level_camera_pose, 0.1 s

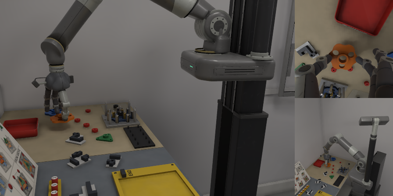R -361 394 1128, 2 100 0, -58 1 82, 73, tips 0 -49 176, 30 95 177, 0 47 178, -30 95 176. Base. Camera 467, 0 28 96, 100 -2 0
R410599532502600500442501582073t500500500i500500500m500500500r500500500 B500500500

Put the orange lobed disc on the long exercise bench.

R410607532500600500442500581058t500512498m500483497
